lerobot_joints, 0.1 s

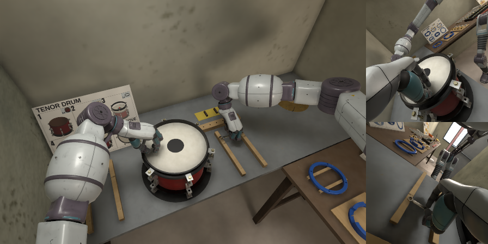R joints 89 58 -82 83 106 -101 -132, 607 -416 33, 0 0 -100, -92 39 0, 0, tips 25 45 133, 27 68 136, 9 55 81. L joints 96 26 -71 73 117 -84 -76, 735 -16 205, -8 -15 -99, 50 85 -17, 6, tips 21 -45 153, 30 -71 155, 6 -72 154. Torso joints 479. Base. Camera 323 218 877, 47 -47 -75, -71 -70 0
{"right_j1.pos": 89.0, "right_j2.pos": 57.5, "right_j3.pos": -82.5, "right_j4.pos": 82.9, "right_j5.pos": 106.1, "right_j6.pos": -100.6, "right_j7.pos": -132.0, "right_grip.pos": 0, "right_thumb_x.pos": 24.6, "right_thumb_y.pos": 45.0, "right_thumb_z.pos": 133.4, "right_index_x.pos": 27.4, "right_index_y.pos": 68.4, "right_index_z.pos": 135.5, "right_middle_x.pos": 8.6, "right_middle_y.pos": 55.1, "right_middle_z.pos": 80.6, "left_j1.pos": 96.2, "left_j2.pos": 25.6, "left_j3.pos": -70.9, "left_j4.pos": 73.4, "left_j5.pos": 117.2, "left_j6.pos": -84.2, "left_j7.pos": -76.1, "left_grip.pos": 5, "left_thumb_x.pos": 21.4, "left_thumb_y.pos": -45.0, "left_thumb_z.pos": 152.9, "left_index_x.pos": 29.8, "left_index_y.pos": -71.2, "left_index_z.pos": 154.5, "left_middle_x.pos": 5.9, "left_middle_y.pos": -71.6, "left_middle_z.pos": 154.2, "t1.pos": 478.7, "forward.pos": 0.0, "left.pos": 0.0, "turn_left.pos": 0.0}

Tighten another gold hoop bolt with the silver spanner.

{"right_j1.pos": 88.8, "right_j2.pos": 57.3, "right_j3.pos": -82.5, "right_j4.pos": 82.5, "right_j5.pos": 106.0, "right_j6.pos": -100.5, "right_j7.pos": -132.2, "right_grip.pos": 0, "right_thumb_x.pos": 23.6, "right_thumb_y.pos": 50.0, "right_thumb_z.pos": 131.4, "right_index_x.pos": 28.4, "right_index_y.pos": 62.4, "right_index_z.pos": 131.5, "right_middle_x.pos": 8.7, "right_middle_y.pos": 55.1, "right_middle_z.pos": 81.6, "left_j1.pos": 95.8, "left_j2.pos": 25.5, "left_j3.pos": -70.9, "left_j4.pos": 73.1, "left_j5.pos": 117.3, "left_j6.pos": -84.1, "left_j7.pos": -76.3, "left_grip.pos": 9, "left_thumb_x.pos": 22.6, "left_thumb_y.pos": -40.2, "left_thumb_z.pos": 154.3, "left_index_x.pos": 29.8, "left_index_y.pos": -70.8, "left_index_z.pos": 154.8, "left_middle_x.pos": 5.9, "left_middle_y.pos": -71.7, "left_middle_z.pos": 154.3, "t1.pos": 478.4, "forward.pos": -0.2, "left.pos": -0.1, "turn_left.pos": 0.0}
